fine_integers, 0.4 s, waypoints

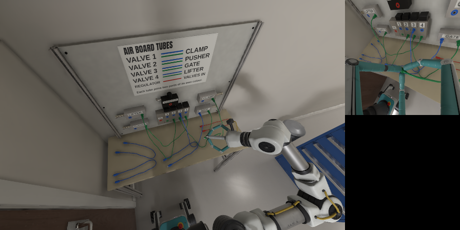R 466 -281 246, 55 46 -70, -1 -83 -56, 9, tips 0 -9 166, 11 3 166, -11 5 167. Base. Head -16 53. Camera 217 -32 864, 57 -16 -80, -28 -96 -1
46591,-28095,24571,-24594,2408,-7341,885,0,-908,16583,1075,319,16648,-1118,483,16671,0,0,0,-2873,9296

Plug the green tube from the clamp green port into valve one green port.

50801,-19398,23894,-23909,6754,-10866,0,0,-800,16482,355,242,16248,-235,290,16174,3,-7,-1,-2876,9313
